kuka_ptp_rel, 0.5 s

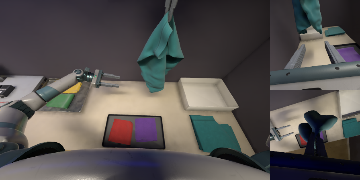R joints 131 24 -106 85 -54 95 -99, 589 -114 694, -1 0 -100, -40 -92 0, 5. L joints 38 50 -55 92 137 -54 -89, 570 141 304, 3 -97 -24, -100 -3 0, 67. Torso joints 934. Base. Camera 129 3 848, 56 2 -83, 3 -100 0

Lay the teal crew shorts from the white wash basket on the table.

R: PTP_REL {A1 0.70, A2 -0.46, A3 -2.61, A4 1.17, A5 0.59, A6 -2.64, A7 14.17}
R: GRIP(0.0)
L: PTP_REL {A1 0.25, A2 3.09, A3 1.29, A4 5.53, A5 1.38, A6 4.68, A7 3.78}
L: GRIP(65.3)
